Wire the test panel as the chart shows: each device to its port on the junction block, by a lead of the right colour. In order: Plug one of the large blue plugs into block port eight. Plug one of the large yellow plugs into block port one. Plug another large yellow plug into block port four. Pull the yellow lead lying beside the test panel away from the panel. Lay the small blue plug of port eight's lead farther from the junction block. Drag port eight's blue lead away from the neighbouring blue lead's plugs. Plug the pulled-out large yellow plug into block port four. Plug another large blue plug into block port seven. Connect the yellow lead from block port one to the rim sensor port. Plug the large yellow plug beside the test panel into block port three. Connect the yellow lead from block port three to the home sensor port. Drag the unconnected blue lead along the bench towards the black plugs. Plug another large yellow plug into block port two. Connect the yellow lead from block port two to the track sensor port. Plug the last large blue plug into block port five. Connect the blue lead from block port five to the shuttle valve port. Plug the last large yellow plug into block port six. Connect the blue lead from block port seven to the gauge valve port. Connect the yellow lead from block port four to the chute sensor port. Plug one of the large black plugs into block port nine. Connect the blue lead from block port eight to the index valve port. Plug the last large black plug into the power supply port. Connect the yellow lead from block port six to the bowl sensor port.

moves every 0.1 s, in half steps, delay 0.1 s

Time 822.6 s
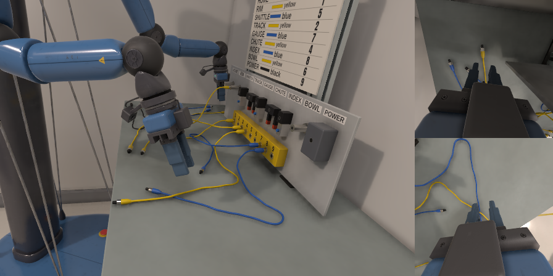C522 R496564368541590490477500403026e393515388 L525571560517599503520499402025e446505517

L522522507502494500500
L512516499
L508510498
hold
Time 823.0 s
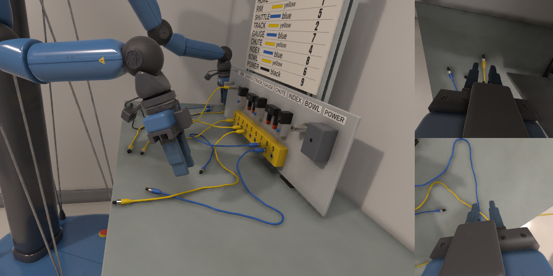C522 R496564368541590490477500403026e393515388 L530575562516599504523500403025e452501520

L500502498
L500502498
hold
hold
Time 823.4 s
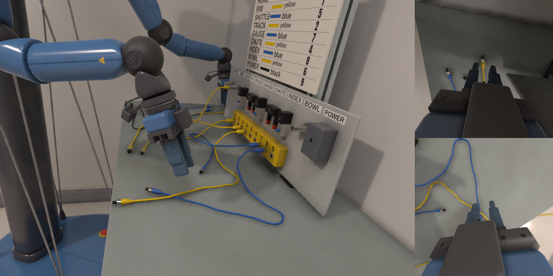C522 R496564368541590490477500403026e393515388 L530576562517599504523500403025e453501520

hold
L498500500500494500500
L498500500500490500500
L498502500500482500500
L496508499500474498500
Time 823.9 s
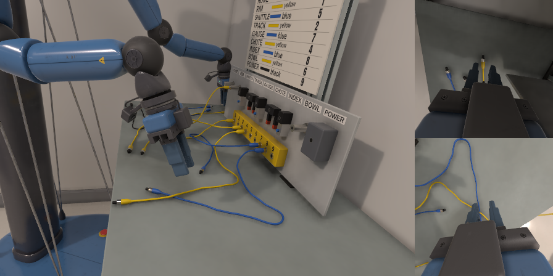C522 R496564368541590490477500403026e393515388 L530576562516599505529500404025e453501520

L495524497500476498500
L498536499500484500500
L500540500
R500500500 L500538500
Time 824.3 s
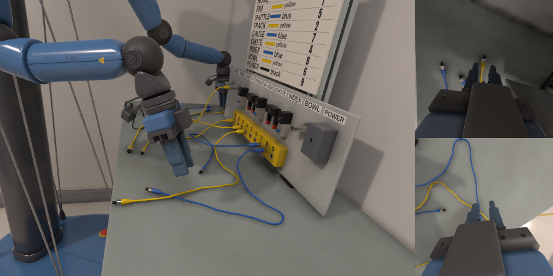C522 R496564368541590490477500403026e393515388 L529581561516598507542500409025e453501519

L500526500
L500512500
hold
hold
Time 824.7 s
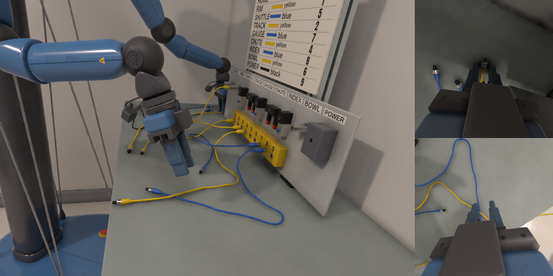C522 R496564368541590490477500403026e393515388 L529587561516598507543500410025e455499521

L498500500500500500474
hold
hold
hold
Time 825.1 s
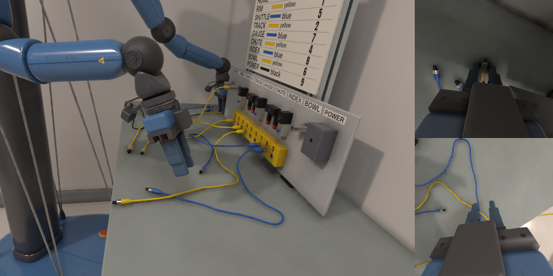C522 R496564368541590490477500403026e393515388 L529587561516598507543500410025e455499521

L500498500
hold
hold
L500496500
L500490502
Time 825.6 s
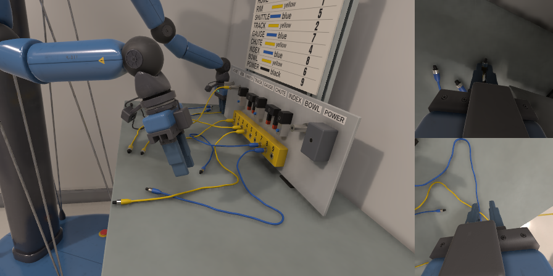C522 R496564368541590490477500403026e393515388 L529587561516598507543500410011e455499521

L497472503
L493454504500502498500
L484440502497506497500
L473430492497508497500
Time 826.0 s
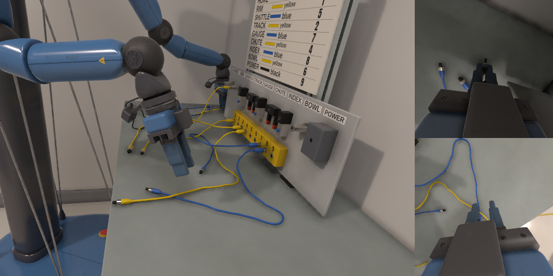C522 R496564368541591490477500403026e393515388 L529581562517598507542500409011e452501519

L464428469497508497500
L461434445500510498500
L463438429500510500500
L467440419500508500500
